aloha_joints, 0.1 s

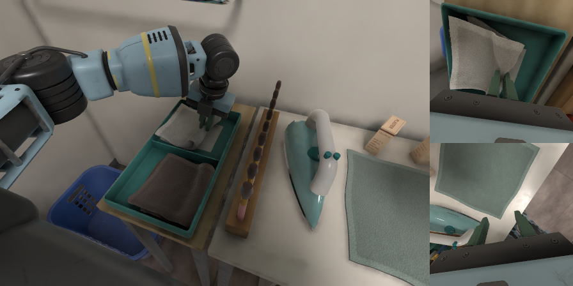R joints 139 62 -93 121 -75 97 -69, 420 -285 1011, 0 0 -100, -79 -62 0, 56. L joints 114 29 -89 80 80 -96 50, 590 200 871, 0 18 -98, -1 -98 -18, 8. Torso joints 381. Base. Head 20 49. Camera 197 27 1281, 62 23 -75, 35 -94 0
[1.991, 0.498, -1.547, 1.395, 1.389, -1.678, 0.880, 0.07, 2.420, 1.085, -1.627, 2.109, -1.304, 1.698, -1.201, 0.51, 0.381, 0.000, 0.000, 0.000, 0.352, 0.849]

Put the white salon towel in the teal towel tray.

[1.987, 0.468, -1.550, 1.390, 1.377, -1.682, 0.905, 0.04, 2.420, 1.086, -1.627, 2.110, -1.304, 1.698, -1.202, 0.51, 0.381, 0.000, 0.000, 0.000, 0.350, 0.849]
